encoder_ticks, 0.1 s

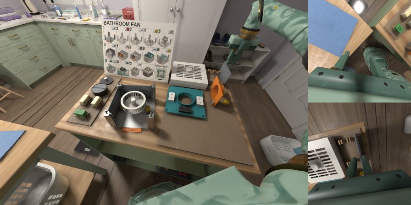R joints 118 57 -104 47 -122 117 -21, 564 -569 981, 0 0 -100, -48 -88 0, 17. L joints 148 78 -109 113 164 -142 92, 399 401 1072, 0 0 -100, 0 -100 0, 60. Torso joints 237. Base. Head -17 50. Camera 184 -23 1266, 61 -19 -77, -29 -96 0
3390,2694,868,2580,655,3377,1810,17,3736,2934,803,3335,3919,437,3095,60,237,0,0,2048,1855,2618

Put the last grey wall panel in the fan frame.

3387,2696,869,2583,656,3374,1813,17,3736,2934,803,3335,3919,437,3095,60,237,0,0,2048,1856,2618
